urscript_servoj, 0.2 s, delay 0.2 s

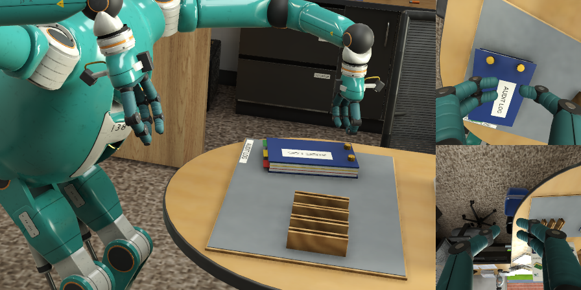R joints 90 128 -43 122 118 -75 -77, 415 -394 1033, 36 8 -93, -25 97 -1, 27, tips 0 -23 146, 12 21 147, -12 21 147. L joints 104 65 -69 80 -88 90 -17, 606 263 845, 1 0 -100, 57 -82 1, 30, tips 0 24 129, 12 -23 131, -12 -23 131. Torso joints 368. Base. Camera 971 -1397 1521, -36 84 -40, 91 42 6
servoj([1.5664, 2.2314, -0.7556, 2.1242, 2.0557, -1.3074, -1.3416]) # right
rq_move(201) # right
set_thumb([0.000, -0.023, 0.146]) # right
set_index([0.012, 0.021, 0.147]) # right
set_middle([-0.012, 0.021, 0.147]) # right
servoj([1.8234, 1.1346, -1.2049, 1.3888, -1.5414, 1.5715, -0.2908]) # left
rq_move(194) # left
set_thumb([0.000, 0.024, 0.129]) # left
set_index([0.012, -0.023, 0.131]) # left
set_middle([-0.012, -0.023, 0.131]) # left
set_torso([0.368])
set_base([0.000, 0.000, 0.0000])

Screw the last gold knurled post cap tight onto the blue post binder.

servoj([1.5656, 2.2296, -0.7548, 2.1231, 2.0542, -1.3083, -1.3410]) # right
servoj([1.8216, 1.3558, -1.1405, 1.6721, -1.4519, 1.6356, -0.2067]) # left
set_thumb([0.000, 0.025, 0.130]) # left
set_index([0.012, -0.023, 0.130]) # left
set_base([0.000, 0.000, 0.0003])
